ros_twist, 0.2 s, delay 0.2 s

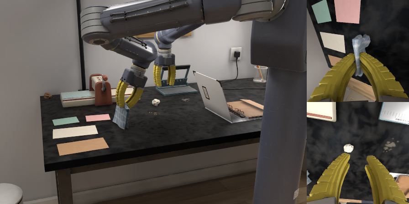R 644 -51 865, 0 0 -100, -35 -94 0, 45. L 552 283 844, 13 41 -91, -27 -86 -42, 3. Camera -436 1034 1256, 70 -65 -30, -68 -73 0

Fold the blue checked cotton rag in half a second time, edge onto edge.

right_twist: {linear: {x: 0.000, y: 0.000, z: 0.000}, angular: {x: 0.00, y: 0.00, z: 0.00}}
right_gripper: {position: 0.044}
left_twist: {linear: {x: -0.043, y: -0.134, z: -0.079}, angular: {x: 0.21, y: -0.08, z: 0.00}}
left_gripper: {position: 0.004}
